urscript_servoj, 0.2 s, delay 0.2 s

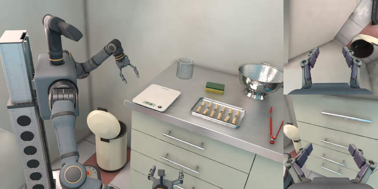R joints -5 56 68 149 -78 67, 481 -389 720, 49 87 -7, 87 -48 13, 106. L joints 22 50 132 64 -106 118, 465 257 851, 43 -18 -88, -88 13 -46, 73. Torso joints 485. Camera 123 -1144 1543, 25 84 -49, 96 -26 5
servoj([-0.0819, 0.9854, 1.1946, 2.6011, -1.3660, 1.1657]) # right
rq_move(0) # right
servoj([0.3847, 0.8716, 2.2994, 1.1188, -1.8514, 2.0673]) # left
rq_move(78) # left
set_torso([0.485])

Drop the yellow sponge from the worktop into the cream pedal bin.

servoj([-0.0817, 0.9853, 1.1934, 2.6014, -1.3675, 1.1652]) # right
servoj([0.6616, 0.5556, 2.1659, 0.9540, -1.9018, 2.1215]) # left
